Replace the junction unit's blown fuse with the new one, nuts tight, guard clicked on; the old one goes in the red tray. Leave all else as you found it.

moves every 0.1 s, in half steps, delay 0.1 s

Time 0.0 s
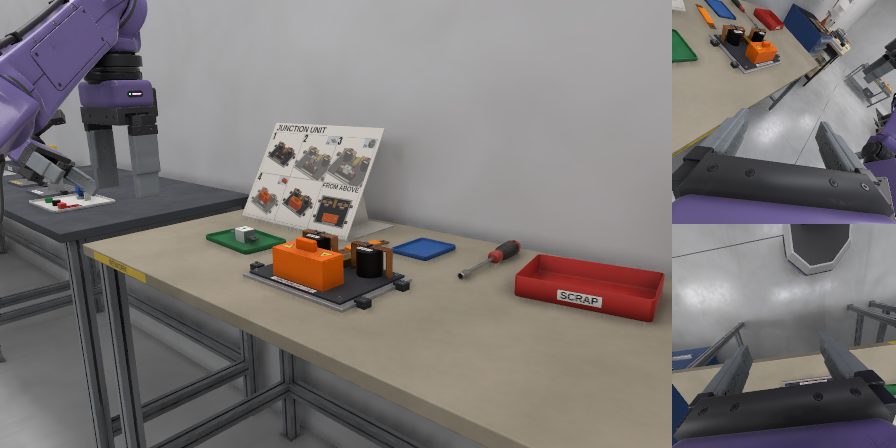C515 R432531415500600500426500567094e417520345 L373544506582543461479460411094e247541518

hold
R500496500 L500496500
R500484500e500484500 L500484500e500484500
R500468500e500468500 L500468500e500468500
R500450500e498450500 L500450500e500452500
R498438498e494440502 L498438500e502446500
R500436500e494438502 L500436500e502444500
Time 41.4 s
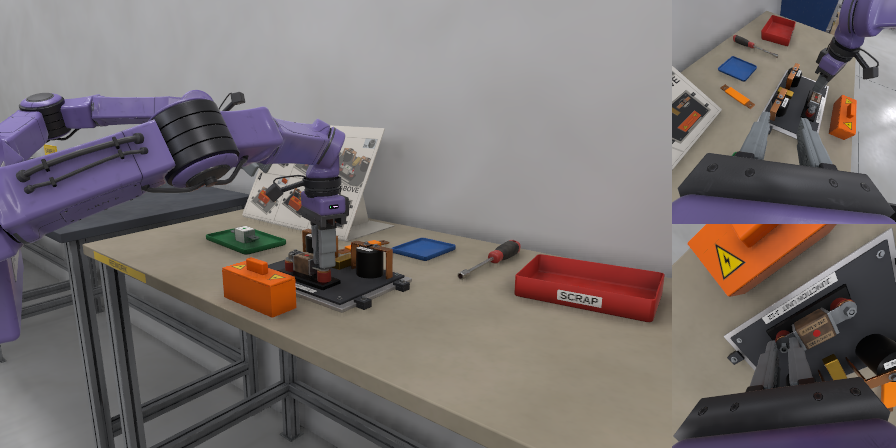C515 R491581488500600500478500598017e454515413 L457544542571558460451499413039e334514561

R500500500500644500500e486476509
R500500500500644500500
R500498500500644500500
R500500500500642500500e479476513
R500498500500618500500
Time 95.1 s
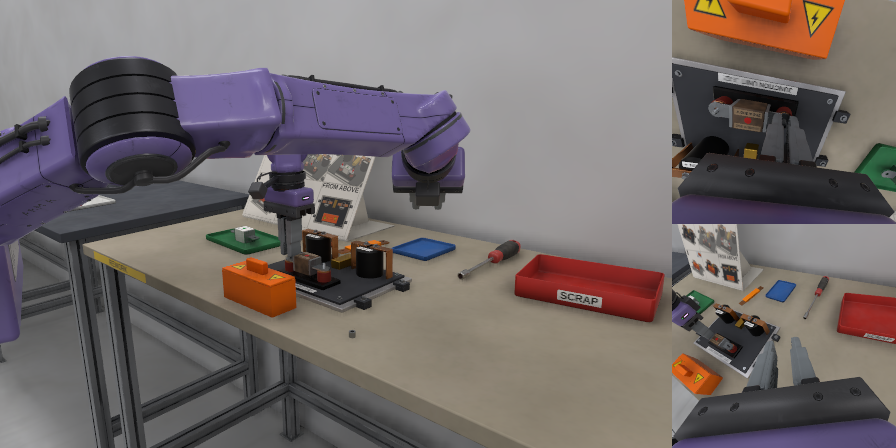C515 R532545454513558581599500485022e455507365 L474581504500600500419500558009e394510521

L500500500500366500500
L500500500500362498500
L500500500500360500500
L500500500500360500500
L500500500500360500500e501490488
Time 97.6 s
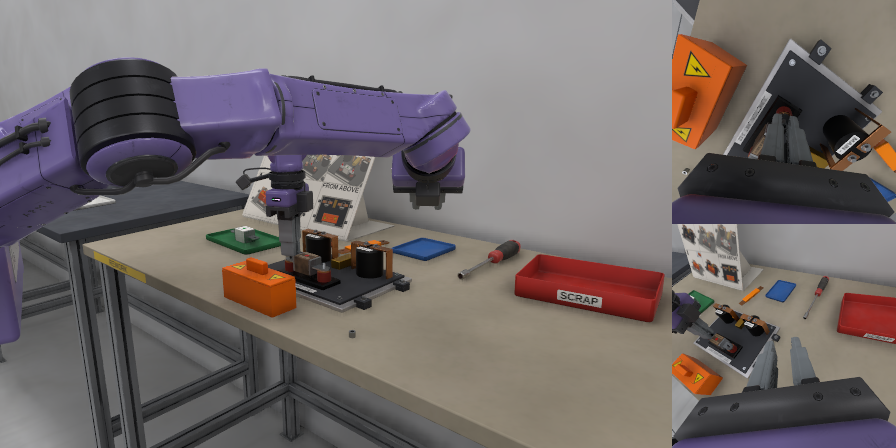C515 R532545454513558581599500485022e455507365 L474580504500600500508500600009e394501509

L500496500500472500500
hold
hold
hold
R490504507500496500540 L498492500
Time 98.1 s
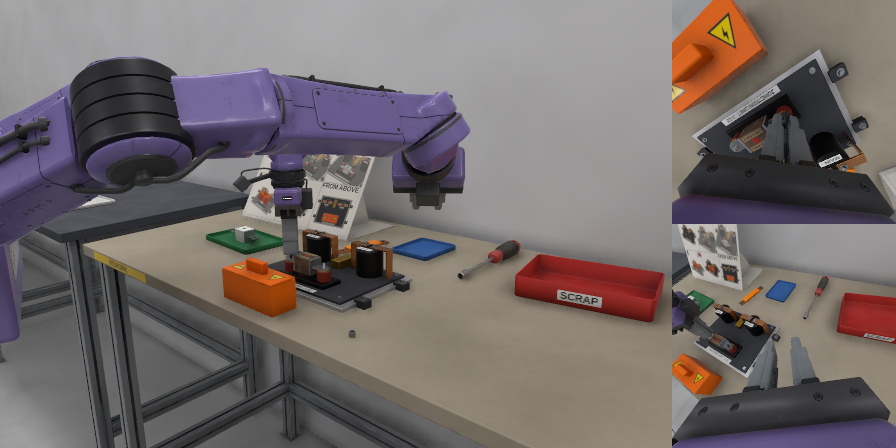C515 R532545454513558581599500485022e455507365 L474580504500600500496500600009e394501508

R479510517500488500540 L498484502
R458520536498474500540 L495470510
R439528551494462500514 L493462522
R420536568492450500500 L486458543
R408544575492444500500 L477458565
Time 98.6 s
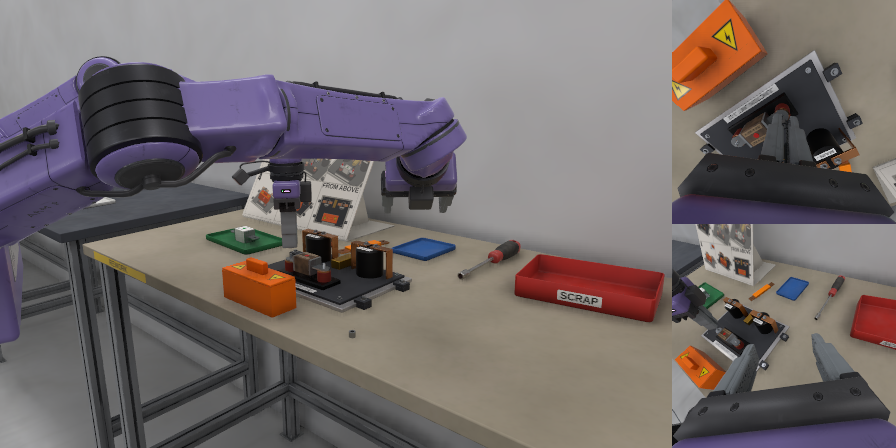C515 R523549462496560580600500505075e457509370 L473574507500600500496500600009e391498509

R400548581492438500500 L467462588
R400548581494438498500 L461468602
R400548579494436498500 L458472608
R404548575494438498500 L458472610
R410544570494442498500 L460472608
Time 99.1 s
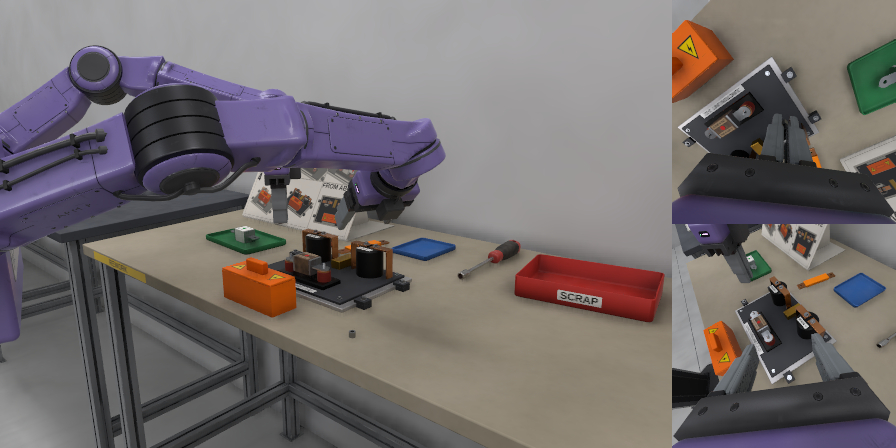C515 R504559478465564569589500546075e460514388 L466567526501600500496500600009e383493519

R421538560494450496500e498536584 L460472608e470494537
R442528545496464496500 L463474600e474496531
R460520530498476498500 L467476588
R481508513500488500500 L475482565
R492504506500494500500 L484488543
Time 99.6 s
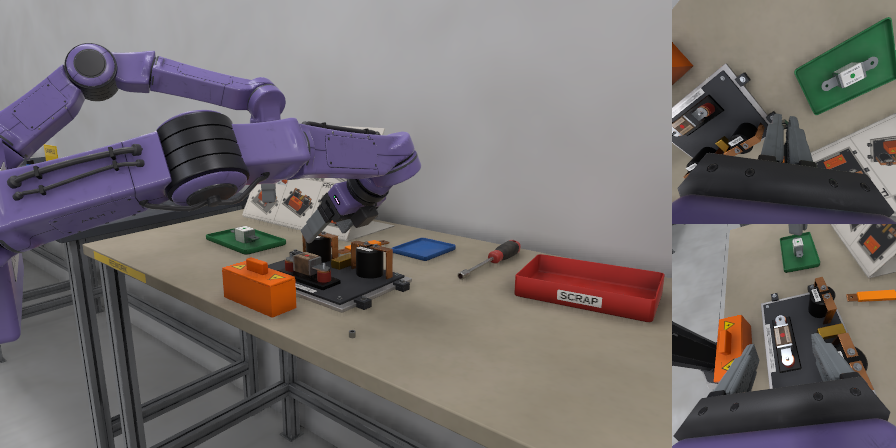C515 R490566489447567553571500571075e459520401 L458561548501600500496500600009e378492527

R498500500 L491494522
hold
hold
hold
R494508506500500500479
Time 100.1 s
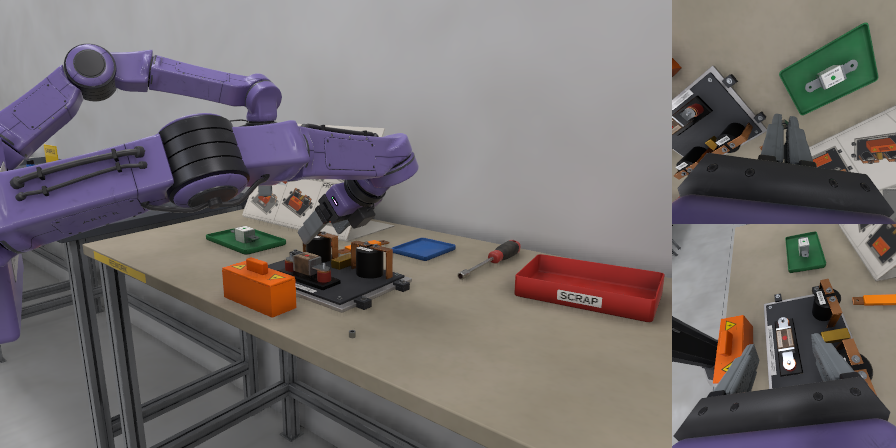C515 R489566489447567552570500572075e459520402 L457560552500600500496500600009e377492528

R485518513
R473534525 L500500500
R464544532
R464548530
R473546523
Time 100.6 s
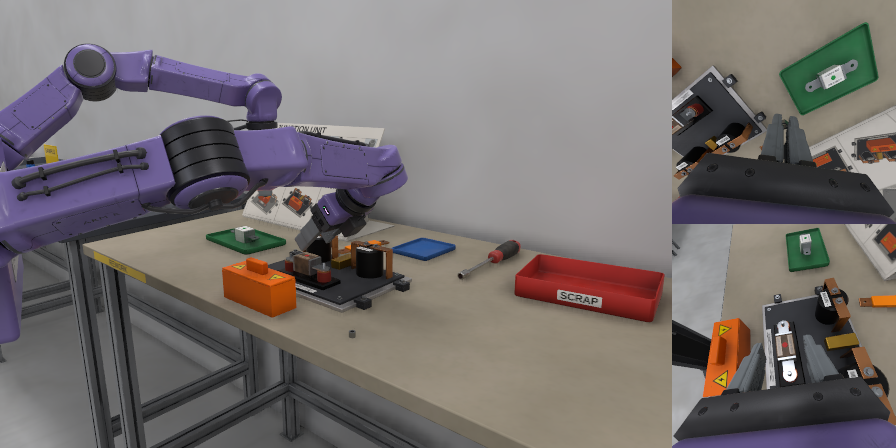C515 R483573494446567552569500572054e459521403 L457560552500600500496500600009e377492528

R485540513500500500500
R494532506
R498524502
R500516500
R500508500
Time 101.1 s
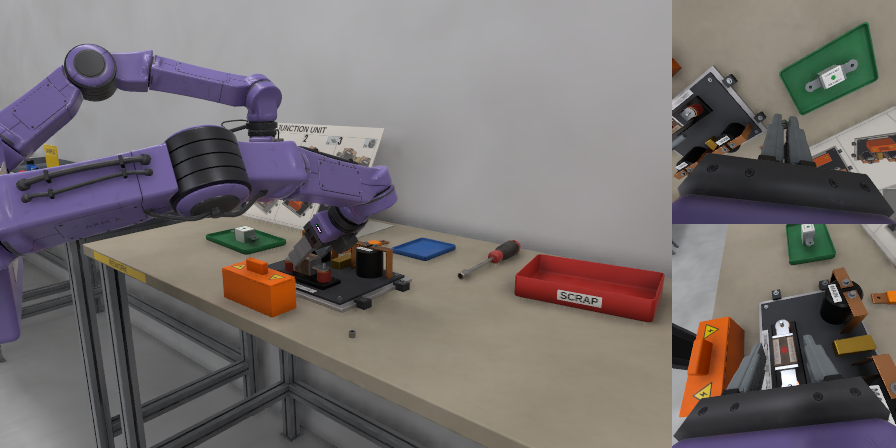C515 R482580496446567552569500572054e459524404 L457560552500600500496500600009e377492528

hold
hold
R500500500500500500460
R500500500500500500460
R500500500500500500464
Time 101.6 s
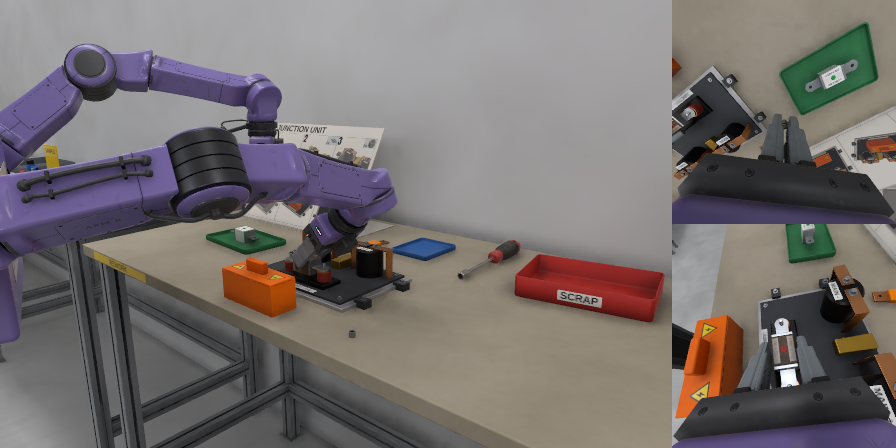C515 R482580496446567552569500572031e459524404 L457560552500600500496500600009e377492528

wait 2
R500496500
R500492500
R500478500
R500460500
R498438498
R498420498
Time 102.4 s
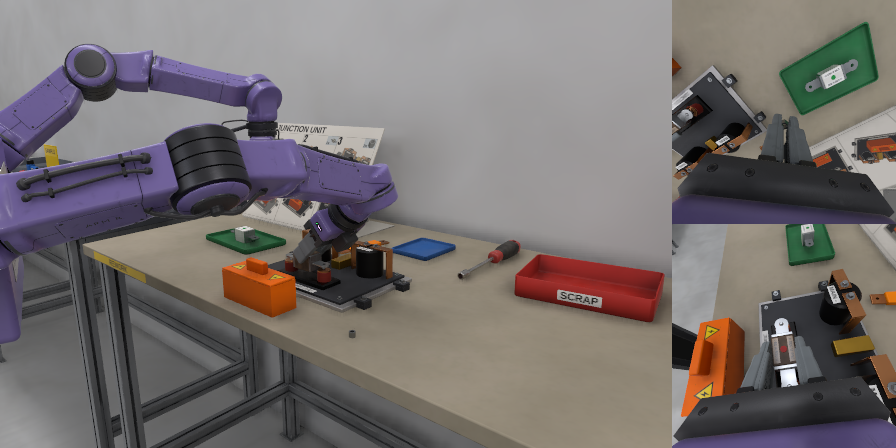C515 R482576496447567552569500572031e459521404 L457561552500600500496500600009e377492528

R498412498
R500414500
R500432500
R500452500
hold
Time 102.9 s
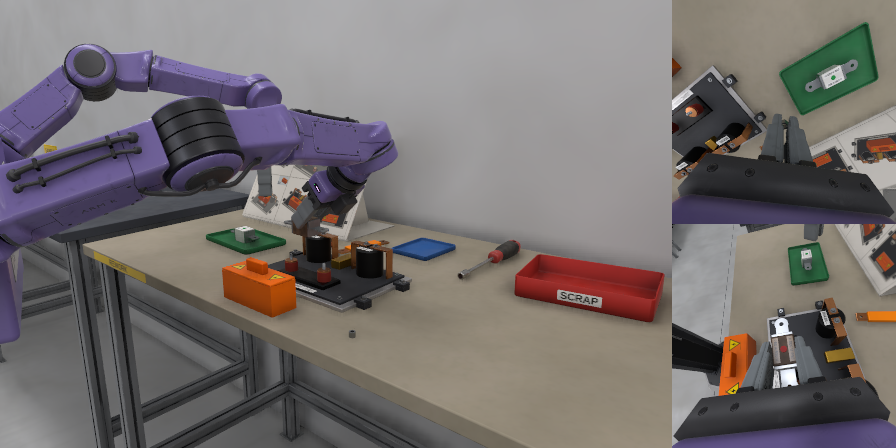C515 R482559496447567551569500572031e457515403 L457560552500600500496500600009e377492528

R500490500
hold
hold
hold
B502500504
B510500516
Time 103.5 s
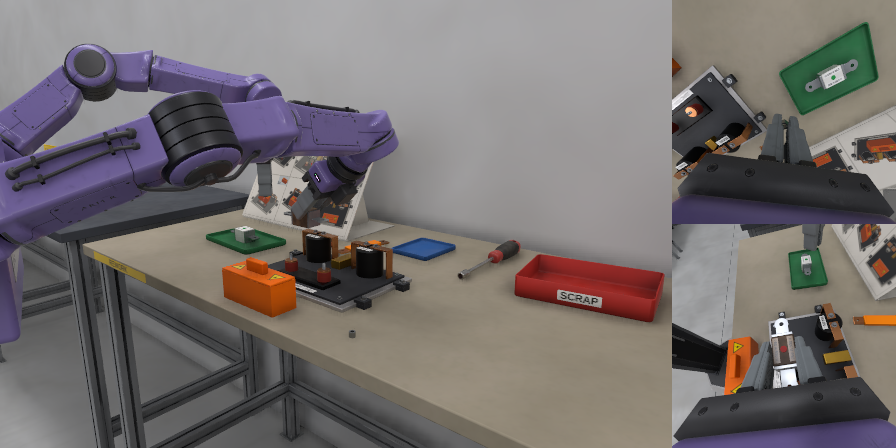C515 R482557496446567552569500572031e457514404 L457560552500600500496500600009e377492528

B521501534
R500502506 L502504508 B531501551
L501506512 B538502562
R500502508 B542502568
R498498502500498500500 B543503570
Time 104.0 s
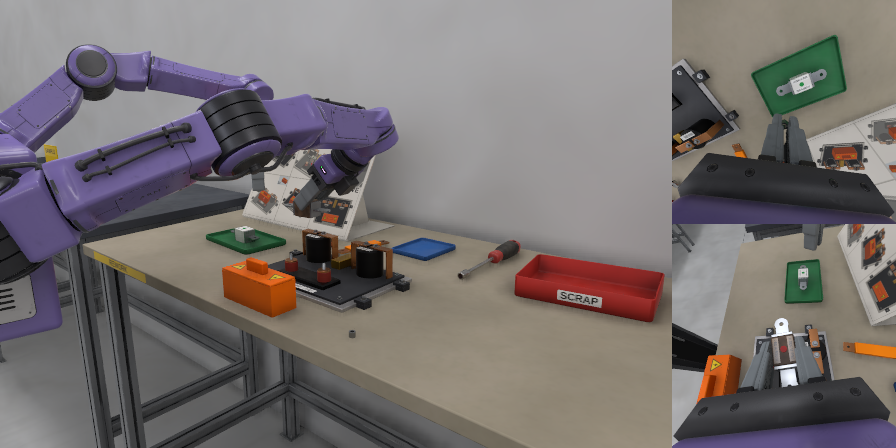C515 R480558528438567541555500583031e473514433 L446561579500600500478500598009e371492540

L496498498 B539502565
B533502555
B523501539
L500496494 B513500521
R500494492502502500500
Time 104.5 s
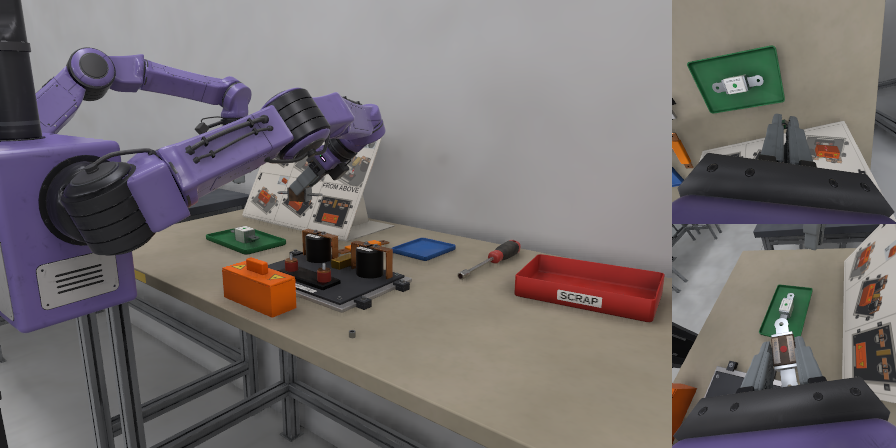C515 R474558557432567529540501592031e482515462 L431561601500600500462500593009e365492551

R503494490 L503494490
L502496494
hold
hold
R512502495500506500500 B500500500
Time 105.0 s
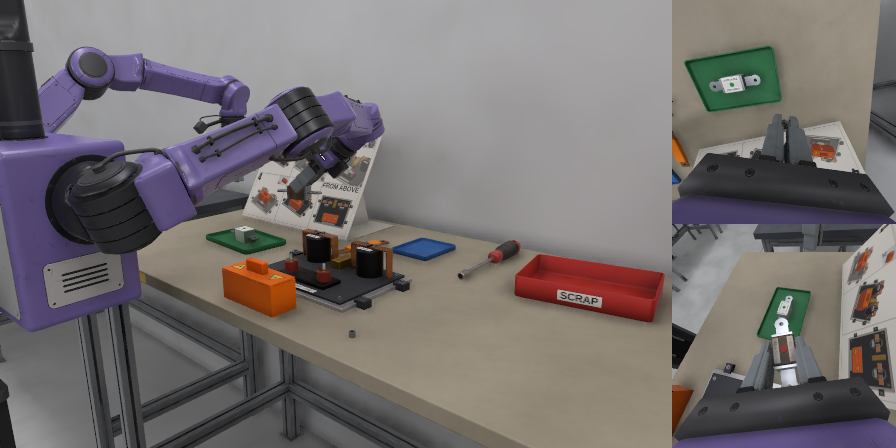C515 R474557557432567530541500591031e483514461 L432560601500600500462500593009e365492551

R527502485500514500500
R556504469500530500500
R578506458500544500500
R603510447500556500500
R617514440500562500500
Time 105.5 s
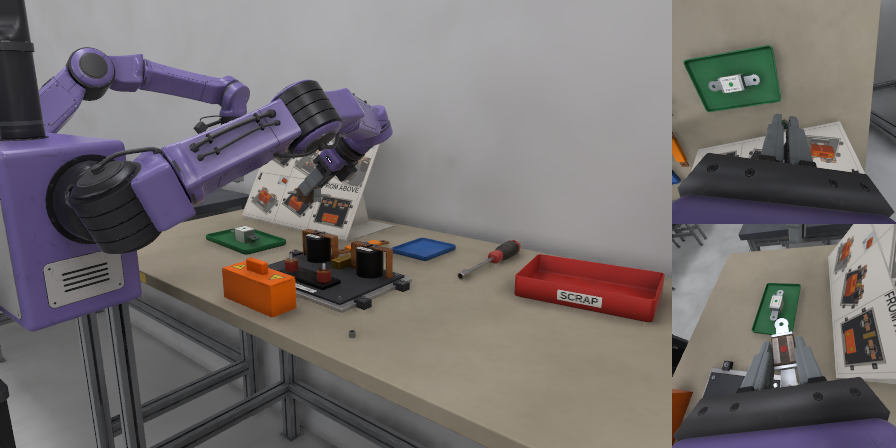C515 R484559552439567543558500582031e488510448 L432561601500600500462500593009e365492551

R625516434500566500500
R628516432500568500500e521484397
R630514432500568500500
R630514432500568500500
R630516430500568500500
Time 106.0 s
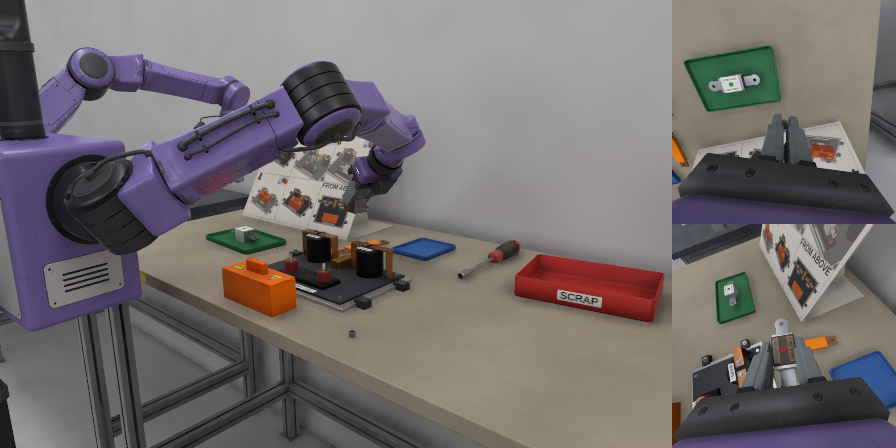C515 R512562537467567567590500544031e493506426 L432560601500600500462500593009e365492551

R630516430500568500500
R630516428498568500500
R630514426498568500500
R632514425498568500500e489480477
R632514425500570498500e488480491
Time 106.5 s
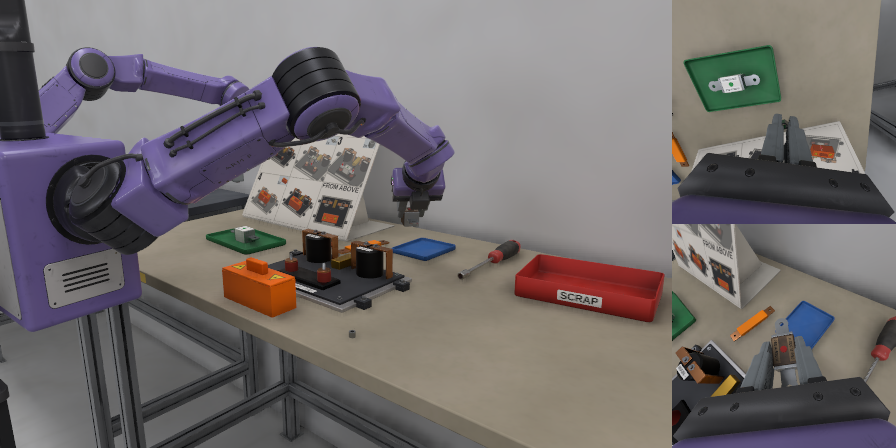C515 R541566522504567574600501493031e491502417 L432560601500600500462500593009e365492551

R632516425500570498500e490480507
R630516422500570498500
R630514420498568500500
R630514418498568500500
R628514418498570500500
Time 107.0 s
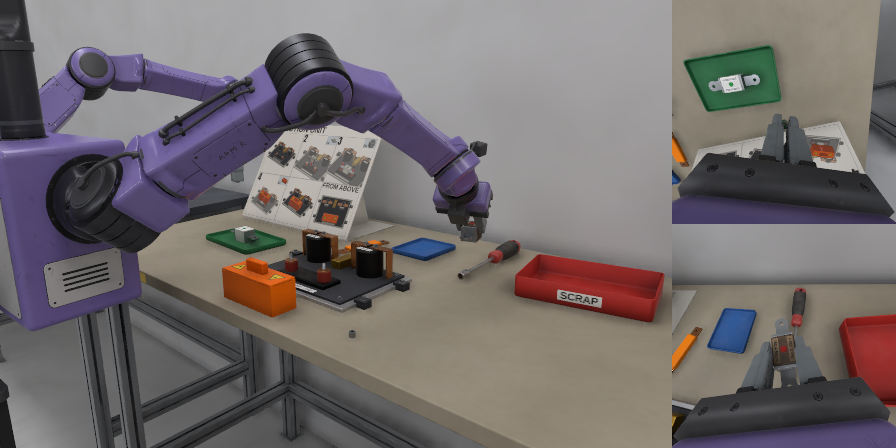C515 R569570504540567562583501445031e489498421 L432560601500600500462500593009e365492551

R626514418498570498500
R616512424498564498500e491520606
R604510433498556498500e493536608
R576504454500542498500e493538592
R551500473500530498500
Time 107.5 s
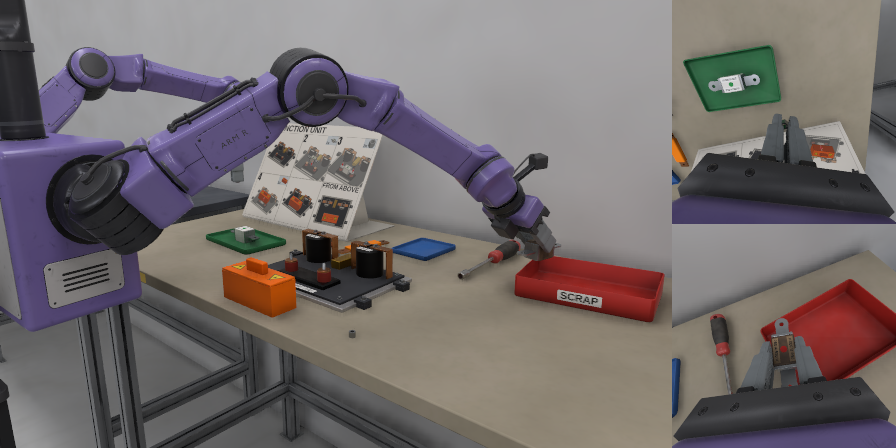C515 R597574485565568534545501411031e488503441 L432560601500600500462500593009e365492551

R525498489500516498500
hold
hold
hold
hold
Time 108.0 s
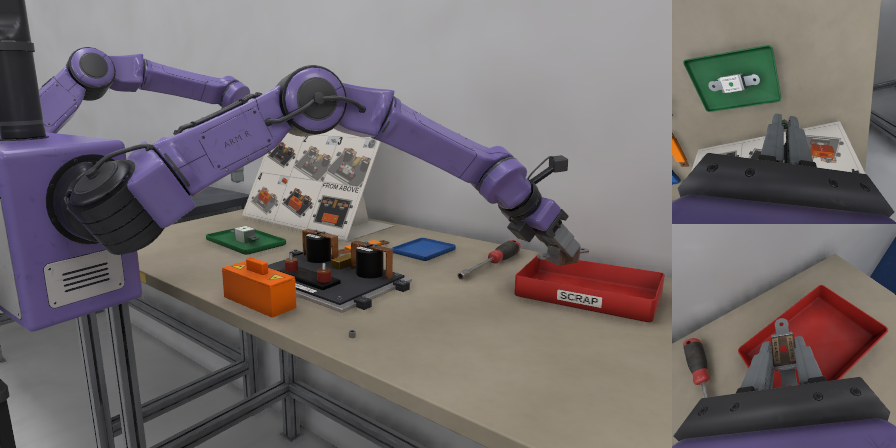C515 R600574484568567529539500408031e488506446 L432560601500600500462500593009e365492551

hold
hold
hold
R498496500
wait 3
R500508500
R500522500
R500544500
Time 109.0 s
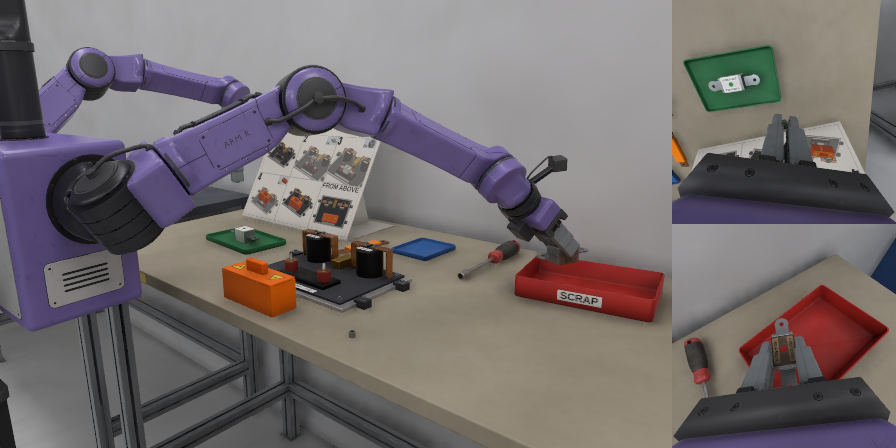C515 R600575484568567529539500408031e488506446 L432560601500600500462500593009e365492551

R498556500
R498556500
R498544500
R498528500
R498516500
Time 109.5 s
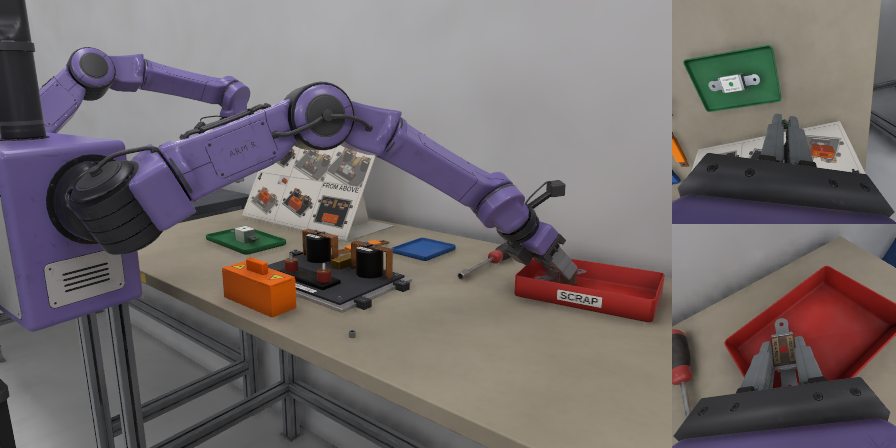C515 R600586484568567529539500408031e491512445 L432560601500600500462500593009e365492551

hold
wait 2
R500500500
hold
R500500500500500500540
R500502500500500500540
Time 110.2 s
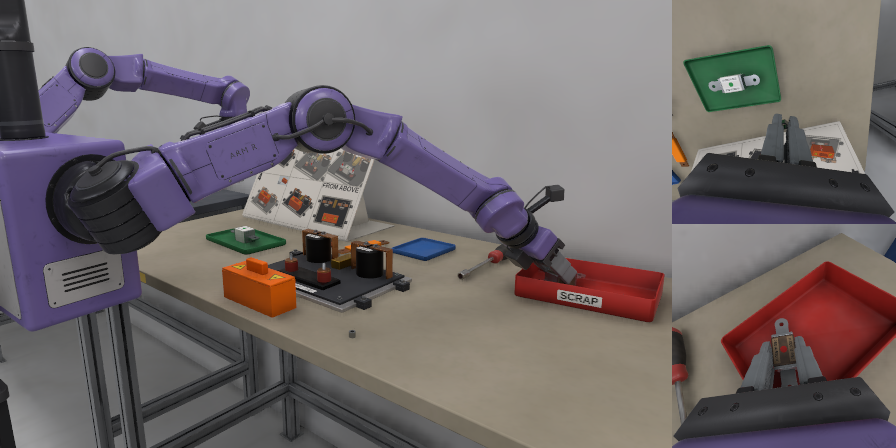C515 R600587484568567529539500408046e491512445 L432560601500600500462500593009e365492551

R500500500500500500529
R500500500
R500494500
R500484500
R498464500
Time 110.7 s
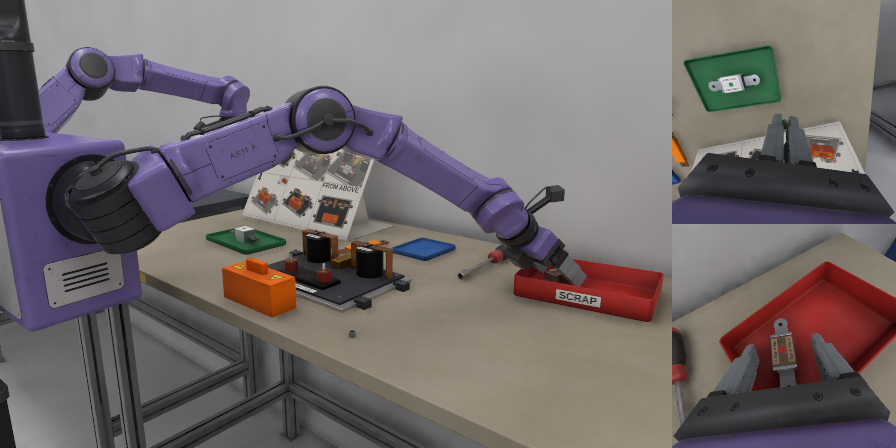C515 R600587484568567529539500408075e491512445 L432560601500600500462500593009e365492551

R494442502500498500500
R481428511500494500500
R461424522500486500500
R432434541500476498500
R403450557500466498500
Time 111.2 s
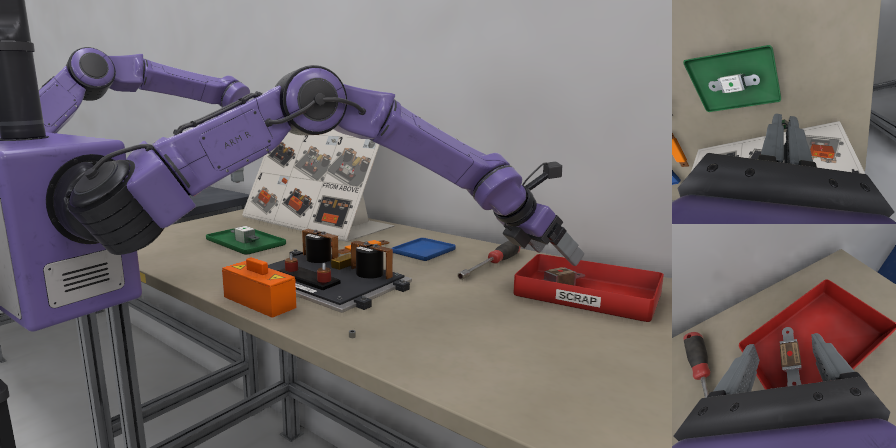C515 R594572487566567534545500411075e486500443 L432560601500600500462500593009e365492551

R380466570502458498500
R368476577502452500500
R362482581502448498500
R360484583502448498500
R358488583502448498500
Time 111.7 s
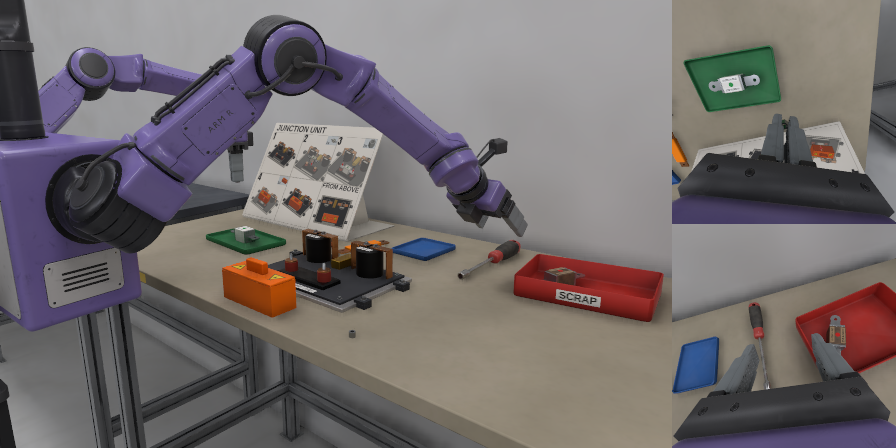C515 R570567502554565553570500429075e481488429 L432560600500600500462500593009e365492551

R358488581502450500500
R358492579502448500500
R358492579502448500500
R356496577504448500500
R356496577504450500500
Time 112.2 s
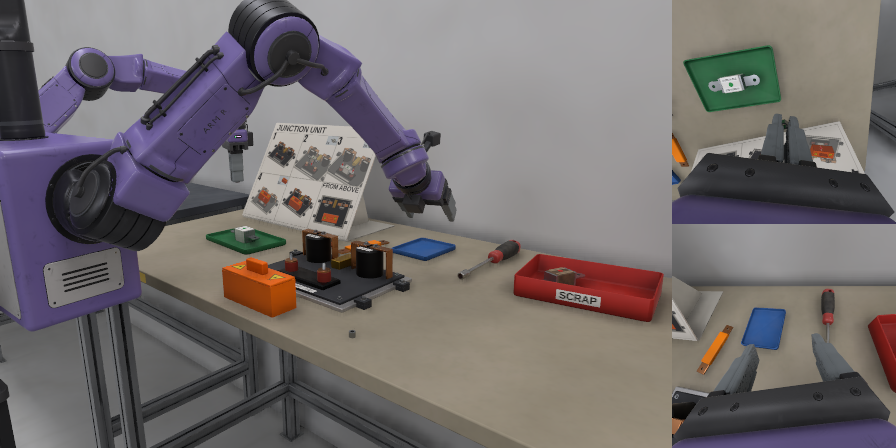C515 R539565519531564570591499460075e480486422 L432560601500600500462500593009e365492551

R356500577504450500500
R356500577504448500500
R356502577504448502500
R356504575504448502500
R356506573504450502500
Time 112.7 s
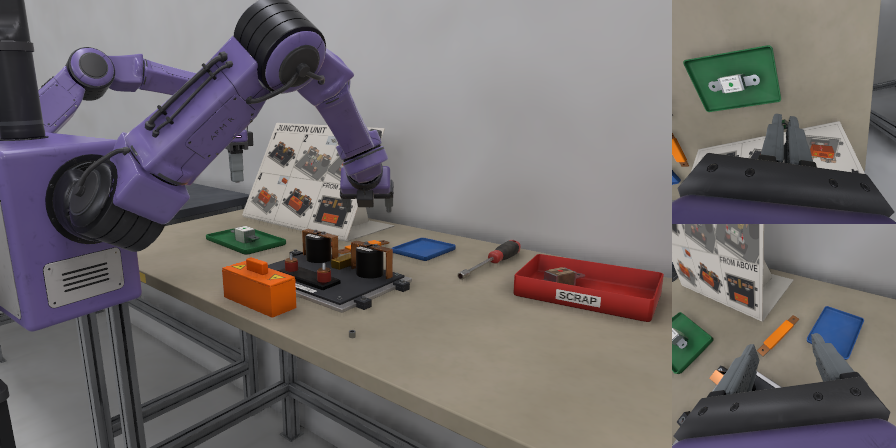C515 R505564538500562579600500500075e482489425 L432560601500600500462500593009e365492551

R354508571504450500500
R354510571504450502500e515534557
R356512571504450502500e513538565
R356516571504448502500e508542575
R358518569504448502500e502544584
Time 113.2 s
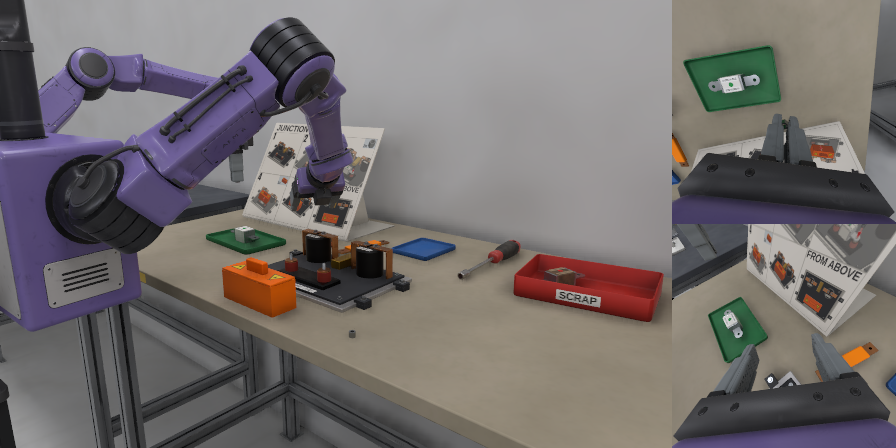C515 R474567553471560574593500537075e484495438 L432560601500600500462500593009e365492551

R363520565502450502500e494544588
R373520560502456502500
R393518549502464502500
R422516536504474502500
R453510522502484502500
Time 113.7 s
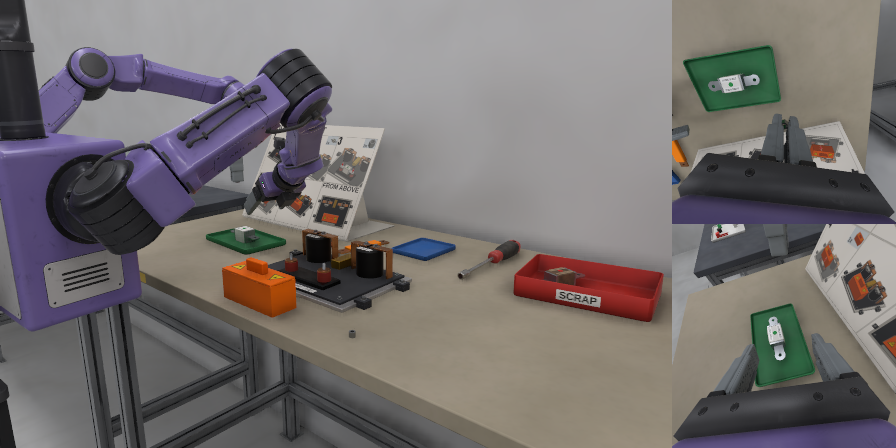C515 R449571565450559563578500563075e481503455 L432560601500600500462500593009e365492551

R477504511502492502500
hold
hold
hold
hold
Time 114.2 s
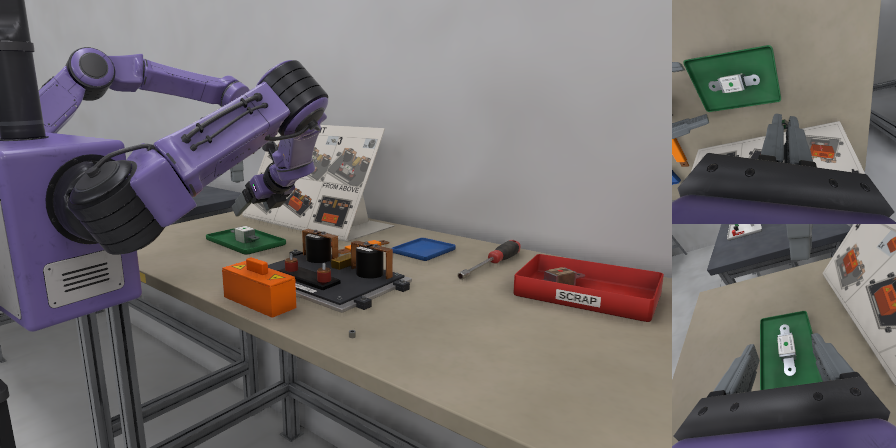C515 R445571567446558561575500567075e481505457 L432560601500600500462500593009e365492551

hold
hold
R502502498
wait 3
R494508506500500500479
R487516513
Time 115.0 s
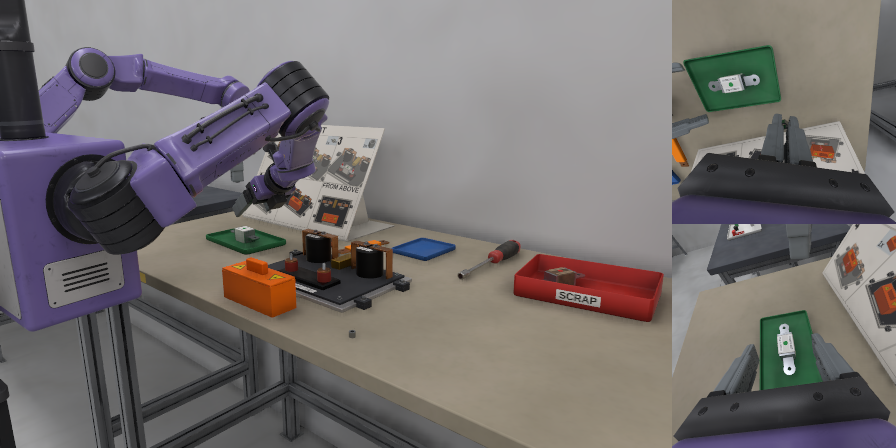C515 R445572567446558561575500566075e481505457 L432560601500600500462500593009e365492551

R475534525
R468544534
R470550533
R477546525
R487538513
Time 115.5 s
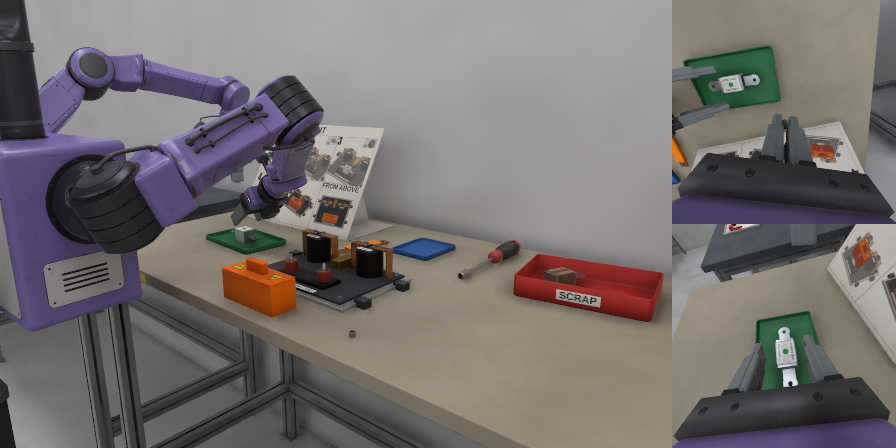C515 R439581573446558560574500567054e478512465 L432561601500600500462500593009e365492551

R496532504
R500524500
R502516500
R500508500
hold
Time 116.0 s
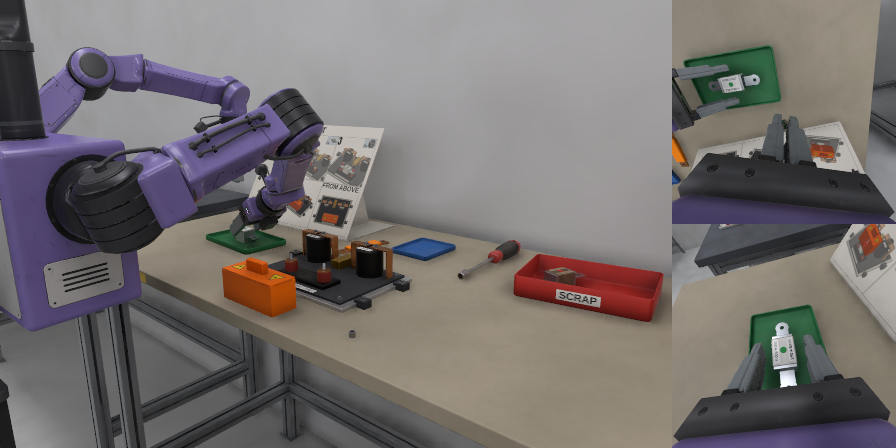C515 R439586574446558561575500567054e479515467 L432560601500600500462500593009e365492551

hold
hold
R500500500500500500460
R500500500500500500460
R500500500500500500460
R500500500500500500490
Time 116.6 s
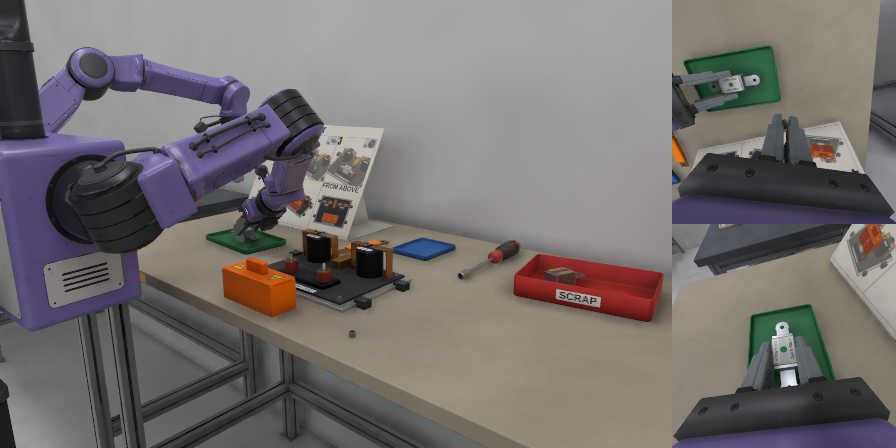C515 R439586574446558561575500567031e479515467 L432560601500600500462500593009e365492551

R500500500500500500490
R500496500500500500490
R500490500
R500476500
R500460500
R500438498
R500422498
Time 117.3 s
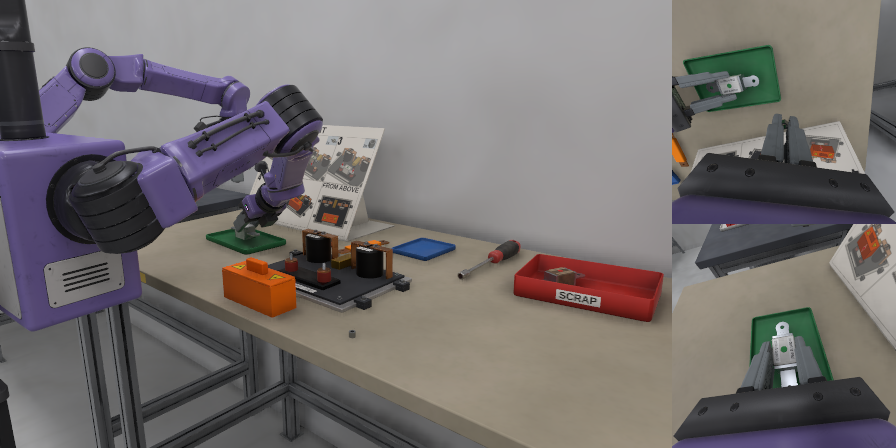C515 R439582574446558561575500566031e478511466 L432560601500600500462500593009e365492551

R500418498
R500426500
R498444500
R500462500
R500480500
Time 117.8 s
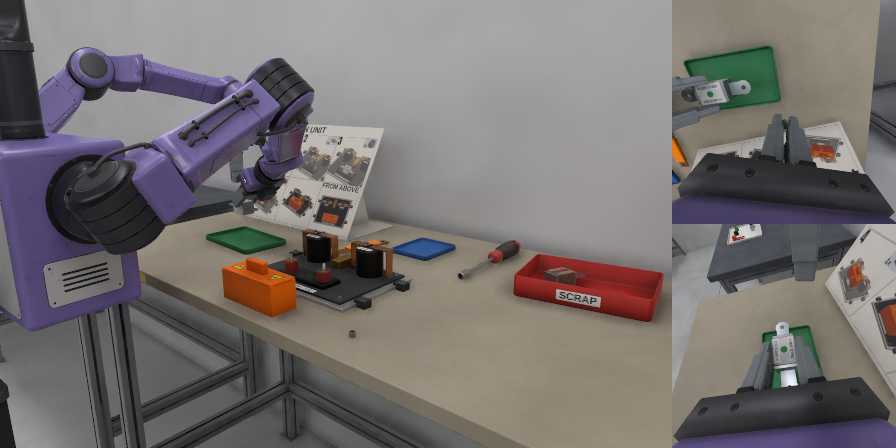C515 R439567574446558561575500567031e475502463 L432560601500600500462500593009e365492551

R500490500
hold
hold
hold
B498500496
B490500483
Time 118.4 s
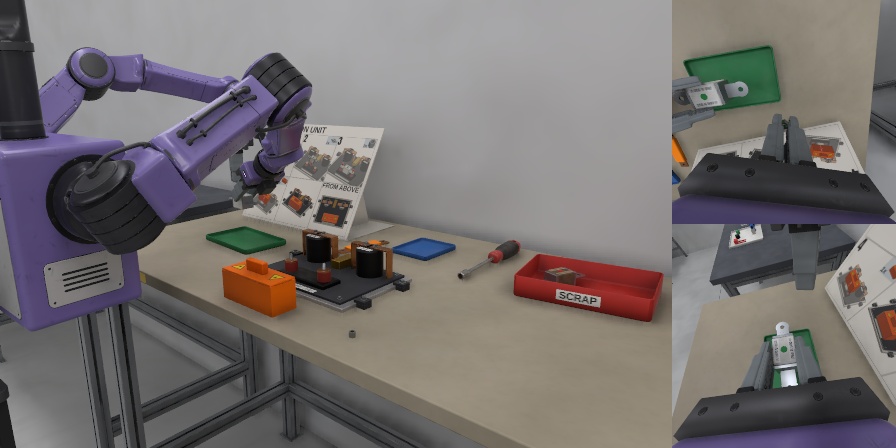C515 R439565574446558561575500567031e475502462 L432560601500600500462500593009e365492551

B479501465
R502496492 L500496492 B469501447
L501492488 B462502436
B458503430
R500498498 L500498498 B457503428
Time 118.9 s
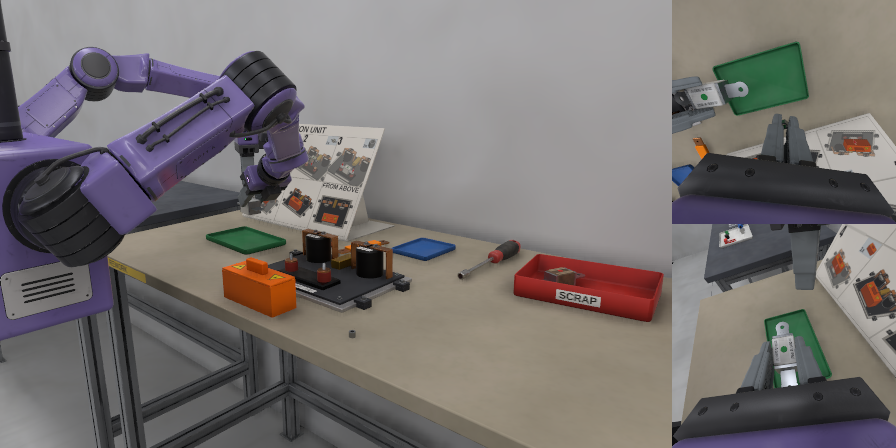C515 R448565552456558568584500554031e465502433 L446560580500600500477500597009e373492539

B460502436
B467502448
R498500504 B477501462
L500502504 B489500480
R502502506 L502504506
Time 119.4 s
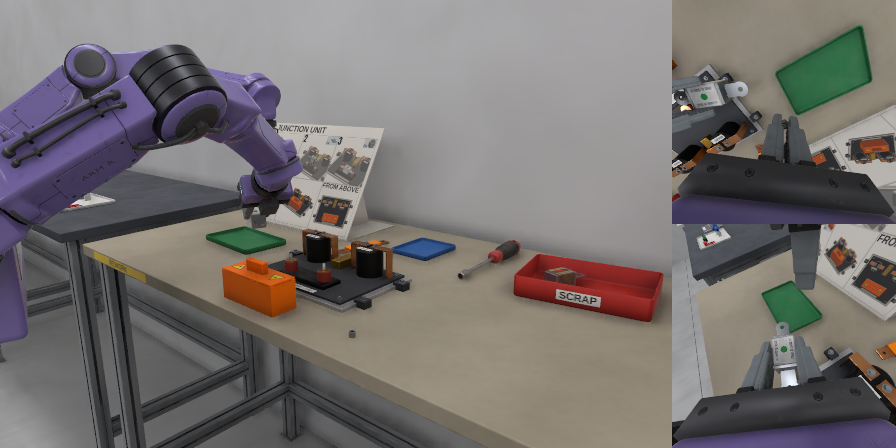C515 R454564524470558576593500537031e450502407 L457560551500600501496499600009e378492528

R502502508 L501506510
L500504506
hold
hold
hold
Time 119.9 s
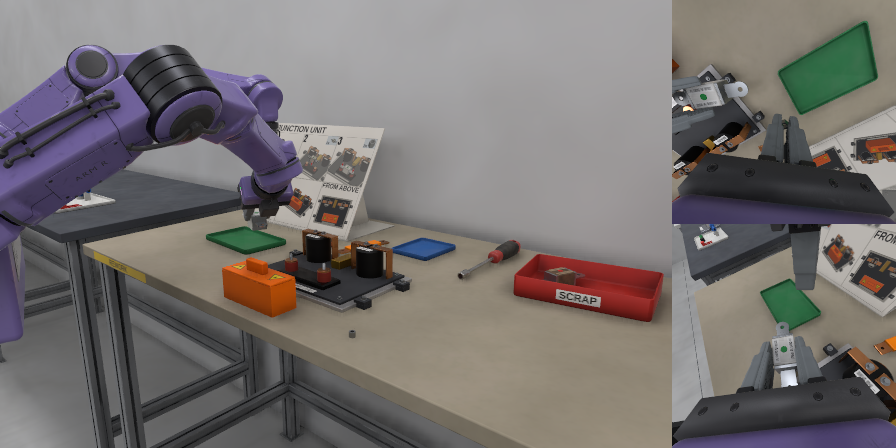C515 R454565525470558575593500537031e450502408 L457560552500600500496500600009e377492528

hold
L500500502
hold
hold
hold
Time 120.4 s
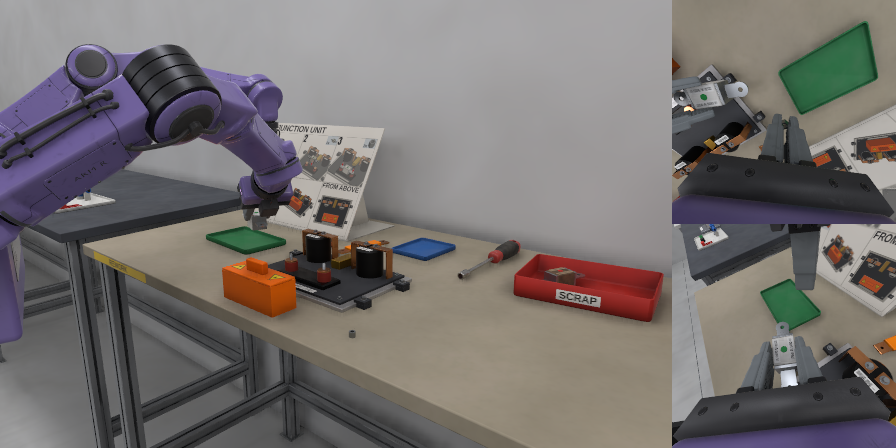C515 R455565525470558575593500537031e450502408 L457560552500600500496500600009e377492528

R506500492500496500500
R517500481500492500500
R536500464500484500500
R551498446500478500500
R568500429500470500500
